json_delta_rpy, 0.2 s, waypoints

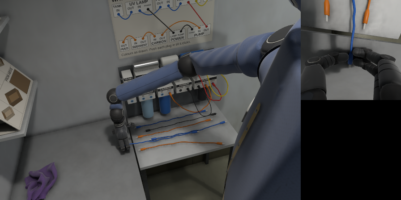R 814 -348 768, 1 -1 -100, -67 74 -1, 10, tips 0 -17 158, 15 14 160, -15 16 160. Base. Camera 152 473 1883, 38 -70 -61, -91 -41 -9

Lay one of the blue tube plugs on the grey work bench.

{"arm": {"position": {"x": -0.1, "y": 0.0, "z": 0.1}, "rotation": {"roll": 0.0, "pitch": 0.1, "yaw": 0.0}, "grip": 0.12, "thumb": {"thumb_x": 0.0, "thumb_y": -3.5, "thumb_z": 0.7}, "index": {"index_x": 0.0, "index_y": 6.5, "index_z": 0.4}, "middle": {"middle_x": 0.0, "middle_y": 2.8, "middle_z": 0.7}}}
